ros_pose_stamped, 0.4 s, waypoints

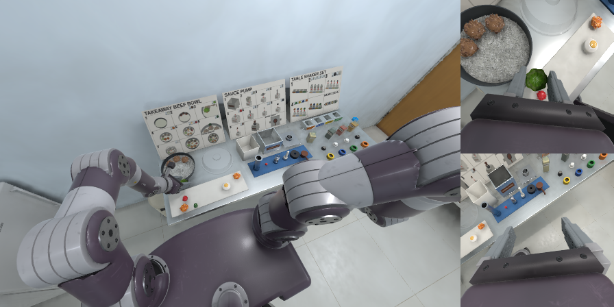R 101 -492 301, 59 -32 -75, -47 -88 0, 94. L 430 50 101, 30 -49 -82, -85 -53 0, 44. Base. Camera 6 -29 884, 52 -21 -83, -38 -92 0
right_pose: {position: {x: 0.1015, y: -0.4919, z: 0.3007}, orientation: {x: 0.906, y: -0.228, z: 0.346, w: 0.090}}
right_gripper: {position: 0.0940}
left_pose: {position: {x: 0.4299, y: 0.0502, z: 0.1011}, orientation: {x: 0.834, y: -0.462, z: 0.263, w: 0.146}}
left_gripper: {position: 0.0436}
base: {forward: 0.0000, left: 0.0000, turn_left: 0.000}

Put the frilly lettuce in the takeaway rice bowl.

right_pose: {position: {x: 0.1027, y: -0.4919, z: 0.3007}, orientation: {x: 0.906, y: -0.228, z: 0.345, w: 0.090}}
left_pose: {position: {x: 0.5121, y: 0.0919, z: 0.1111}, orientation: {x: 0.859, y: -0.416, z: 0.269, w: 0.133}}
left_gripper: {position: 0.0410}
base: {forward: 0.0000, left: -0.0004, turn_left: 0.000}
